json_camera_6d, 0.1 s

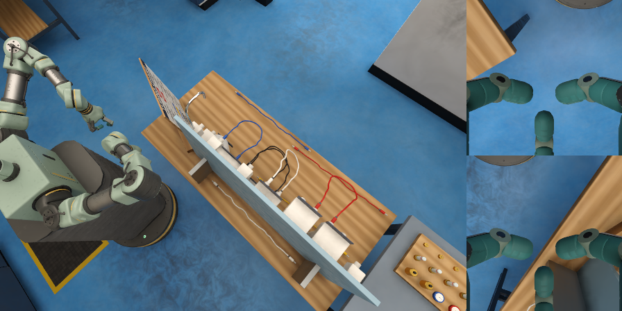R -444 33 1122, 6 33 94, 69 -69 20, 24, tips 0 -20 133, 17 10 132, -18 10 132. L -660 -162 1200, 6 33 94, -69 69 -20, 24, tips 0 20 133, 17 -10 132, -18 -10 132. Base. Camera 1301, -5 -33 -94
{"right": {"position": [-0.444, 0.033, 1.122], "rotation": [-0.717, -0.643, 0.269, 0.695, -0.690, 0.203], "gripper": 0.024, "thumb": [0.000, -0.020, 0.133], "index": [0.017, 0.010, 0.132], "middle": [-0.018, 0.010, 0.132]}, "left": {"position": [-0.660, -0.162, 1.200], "rotation": [0.718, 0.643, -0.266, -0.693, 0.693, -0.198], "gripper": 0.024, "thumb": [0.000, 0.020, 0.133], "index": [0.017, -0.010, 0.132], "middle": [-0.018, -0.010, 0.132]}, "base": [0.000, 0.000, 0.000]}

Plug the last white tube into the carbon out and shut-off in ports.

{"right": {"position": [-0.443, 0.033, 1.123], "rotation": [-0.717, -0.643, 0.268, 0.695, -0.690, 0.203], "gripper": 0.024, "thumb": [0.000, -0.020, 0.133], "index": [0.017, 0.010, 0.132], "middle": [-0.018, 0.010, 0.132]}, "left": {"position": [-0.659, -0.161, 1.201], "rotation": [0.719, 0.643, -0.264, -0.693, 0.693, -0.198], "gripper": 0.024, "thumb": [0.000, 0.021, 0.133], "index": [0.017, -0.010, 0.132], "middle": [-0.017, -0.010, 0.132]}, "base": [0.003, -0.037, 0.000]}
